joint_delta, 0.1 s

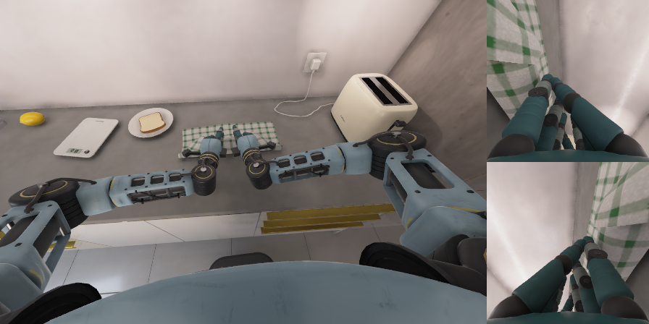R joints 70 33 -107 113 -20 -75 -74, 557 -47 101, 97 15 -19, -19 -3 -98, 0, tips 18 20 129, 19 30 141, -19 10 140, -19 -12 140. L joints 59 34 -95 112 -24 -72 -83, 558 43 101, 97 -14 -19, 19 -3 98, 0, tips 18 -20 129, 19 -30 141, -19 -12 140, -19 10 139. Torso joints 761. Base. Camera 125 -8 539, 56 -6 -83, -11 -99 0

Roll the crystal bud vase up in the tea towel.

R495499497497494500504500t500515490i500481499m500500500r500500500 L496499498497494501504500t500486491i500518499m500500500 B500500500
